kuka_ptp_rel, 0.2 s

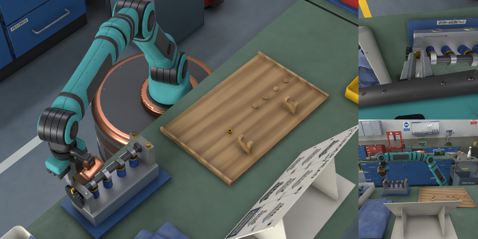R joints 81 26 58 0 95 -73, 189 -839 171, 0 1 -100, 15 99 0, 12. Camera 888 -1549 1533, -29 57 -77, 90 43 -2

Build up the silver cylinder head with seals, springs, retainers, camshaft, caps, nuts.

PTP_REL {A1 -0.06, A2 0.06, A3 -0.10, A4 -0.16, A5 0.08, A6 23.29}
GRIP(0.5)
